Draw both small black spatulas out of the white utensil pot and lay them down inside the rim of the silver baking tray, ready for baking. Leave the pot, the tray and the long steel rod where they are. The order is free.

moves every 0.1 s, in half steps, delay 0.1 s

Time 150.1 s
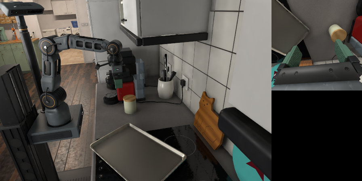C525 R471599481500600500482500598094e387543493

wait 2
R500502500e500492500
Re502484499
Re503476500
Re503472500
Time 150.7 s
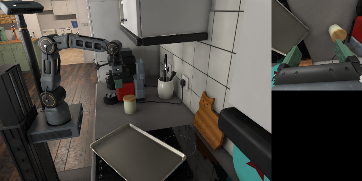C525 R471599481500600500482500598094e387542493

Re504468499
Re504464499
Re507460500
Re507460500
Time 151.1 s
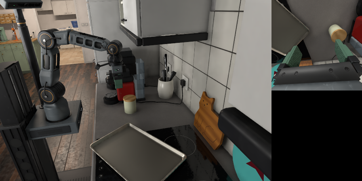C525 R471599481500600500482500598094e388535493

Re507462500
Re509464499
Re509468499
Re507474500
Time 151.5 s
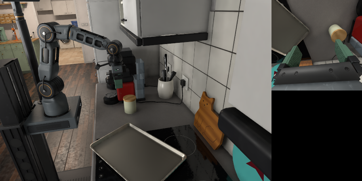C525 R471599481500600500482500598094e390527493

R500498500e504480499
Re503486500
hold
hold
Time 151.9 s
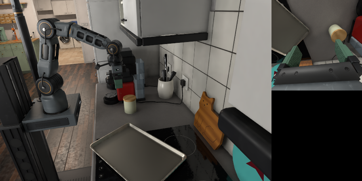C525 R471599481500600500482500598094e391522492

hold
hold
R506512523510508500500
R515528548524516502500
R525540576537526503500
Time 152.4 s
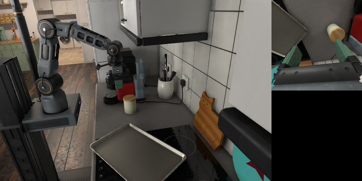C525 R472601484500600505486495599094e392522492

R533542593544534503500
R536538597548538505500
R539532598548542505500
R538524593546544506500
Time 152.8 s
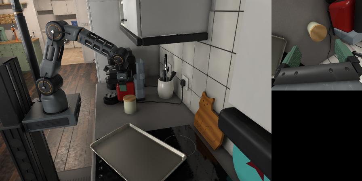C525 R479609504502593536511464593094e401525492

R539514591546544509500
R542504585546544509500
R549496581544546510500
R558478576545546507500
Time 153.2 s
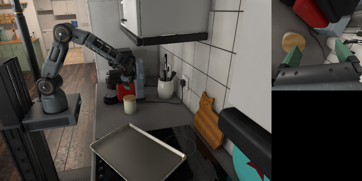C525 R488612523513577562542439567094e408529494

R568462574545546504500
R573450570546546506500
R573446566547544508500
R570450558546544509500
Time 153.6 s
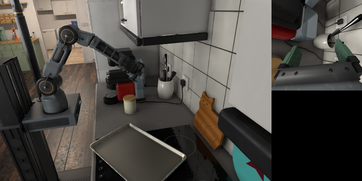C525 R503603538533555576562426526094e413531497

R564458550545542514500
R557472540546542519500
R554484533547540520500
R549496524544540523500
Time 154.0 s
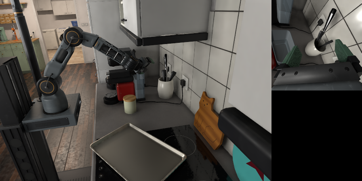C525 R516596548553534578572433481094e417534501

R547502518543540525500
R542512514542538527500
R537520510540536528500
R528520504532528524500
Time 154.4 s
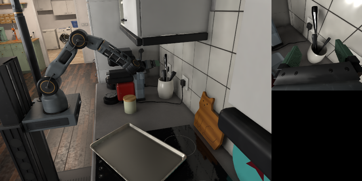C525 R526598552568523570571459444094e422539504

R517518500522520516500
R509512499511512509500
hold
hold
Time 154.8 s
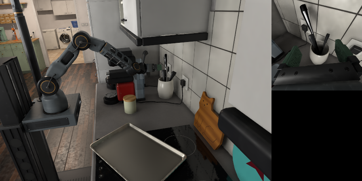C525 R529601553574521563567475430094e424541507

hold
R519504513495508496484
R542512527491514494500
R550522538489516495500
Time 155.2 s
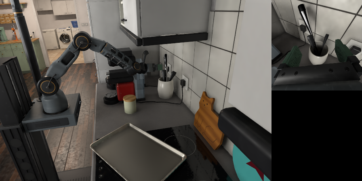C525 R532601554577521560564473428094e425542508

R547528540490516497500
R541530542492510499500
R536532543493506500500
R531530539496502501500
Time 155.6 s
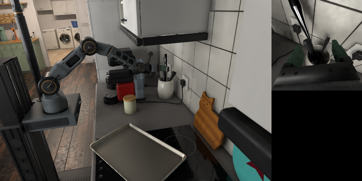C525 R541608563582524552557467425078e430551514

R526526533497500500500
R526522528
R523520525
R520516518
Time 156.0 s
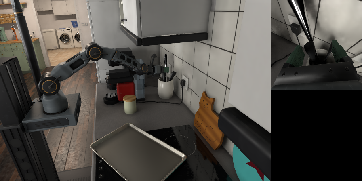C525 R547613570582525551557466425078e435560519

R517512513502502499500
R509506506
hold
R500498500
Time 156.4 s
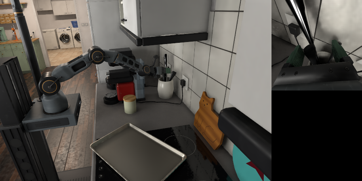C525 R550615573583524550556466424078e438565521

hold
R500500500500498500460
R500500500500500500460
R502500499500500500460
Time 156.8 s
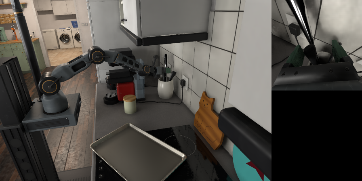C525 R550615573583524551556466425078e438566521

R500500500
hold
R500498500500500500460
R500498500500500500460
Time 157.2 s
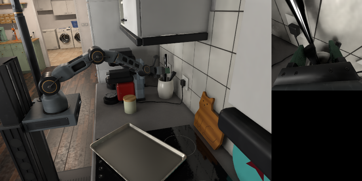C525 R550615572583524551556466425058e438566521

R500500500500500500460
R500500500500500500460
R500500500500500500464
hold
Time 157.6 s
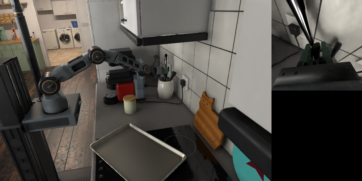C525 R550615573583524551556466425022e438566521

hold
hold
hold
hold
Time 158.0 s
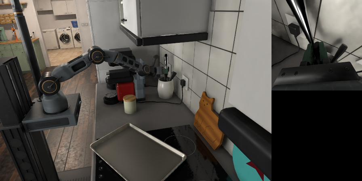C525 R550615572583524551556466425017e438565521

R496488501506498498500
R488476501512496496500
R483468497516494495500
R482464496517494493500
